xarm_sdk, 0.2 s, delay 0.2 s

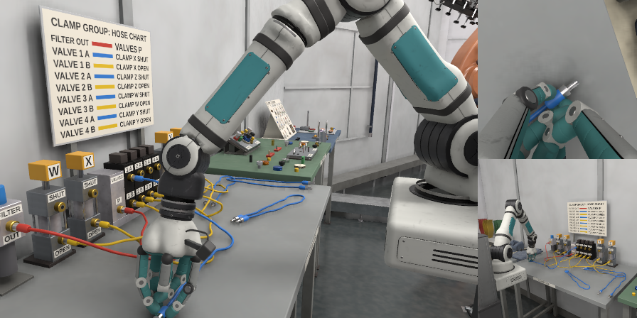R 498 368 20, 3 30 -95, 98 16 8, 9, tips 0 -16 150, -20 6 93, 6 8 147, -7 9 148, 12 4 124. Base. Camera 159 806 393, 40 -89 -22, -91 -42 1
arm.set_servo_cartesian([498.2, 367.7, 19.9, 175.4, -16.7, 100.6])
arm.set_gripper_position(48)
arm.move_thumb(0.0, -16.0, 150.1)
arm.move_index(-20.0, 6.2, 93.3)
arm.move_middle(5.6, 7.9, 147.0)
arm.move_ring(-7.1, 9.2, 148.5)
arm.move_little(12.0, 3.6, 124.2)
base.move(0.0, 0.0, 0.0)

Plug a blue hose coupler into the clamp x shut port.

arm.set_servo_cartesian([497.4, 367.9, 21.6, 175.4, -16.7, 100.6])
arm.set_gripper_position(0)
arm.move_thumb(0.0, -11.8, 148.4)
arm.move_index(-20.0, 6.2, 93.4)
arm.move_middle(6.6, 8.0, 146.8)
arm.move_ring(-6.0, 8.3, 145.3)
arm.move_little(12.3, 3.8, 124.0)
base.move(0.0, -0.1, 0.0)
